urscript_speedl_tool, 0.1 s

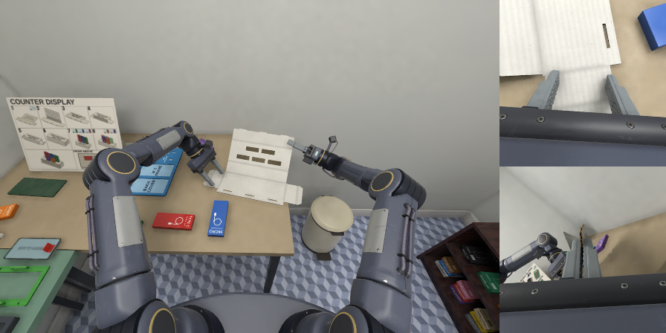R 168 556 648, -88 -20 44, 17 72 67, 2. L -138 647 541, 51 82 -27, -47 0 -88, 59. Base. Head 2 47. Camera 1466, 0 73 68, 100 0 0

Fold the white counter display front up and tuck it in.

speedl(in_tool([0.001, -0.075, 0.001, 0.11, -0.02, -0.45]), a=5) # right
rq_move(255) # right
speedl(in_tool([0.000, 0.000, 0.000, 0.00, 0.00, 0.00]), a=5) # left
rq_move(117) # left
set_base([0.000, 0.000, 0.00])
set_head([0.00, 0.00])
